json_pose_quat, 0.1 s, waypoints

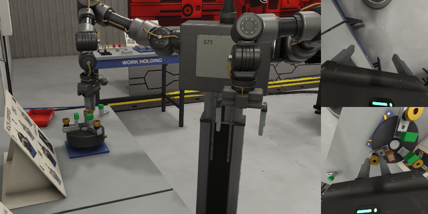R 214 -541 147, 0 0 -100, 100 -9 0, 27. L 535 87 256, 0 0 -100, 0 100 0, 110. Base. Camera 1514 97 651, -92 -23 -33, -25 97 1
{"right": {"position": [0.214, -0.541, 0.147], "rotation": [0.001, -0.738, -0.674, -0.002], "gripper": 0.027}, "left": {"position": [0.535, 0.087, 0.256], "rotation": [0.000, 0.000, -1.000, 0.000], "gripper": 0.110}, "base": [0.000, 0.000, 0.000]}

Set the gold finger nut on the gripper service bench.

{"right": {"position": [0.212, -0.541, 0.152], "rotation": [0.002, -0.600, -0.800, -0.001], "gripper": 0.000}, "left": {"position": [0.534, 0.087, 0.256]}}
